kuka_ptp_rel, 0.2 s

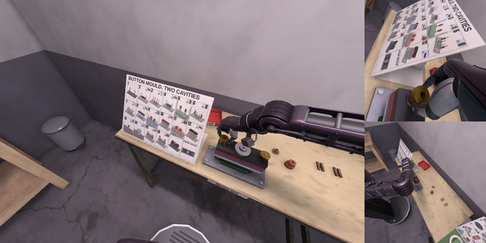R joints 104 33 -110 112 -97 39 -159, 462 19 161, 1 0 -100, 46 89 0, 16, tips 13 20 105, 13 58 105, 6 38 53, -8 35 47, -18 35 43. Torso joints 679. Base. Camera 124 32 561, 63 30 -72, 43 -90 0

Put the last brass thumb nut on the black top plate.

PTP_REL {A1 -0.37, A2 -0.07, A3 -0.14, A4 -0.14, A5 -0.43, A6 -0.20, A7 0.08}
GRIP(0.2)
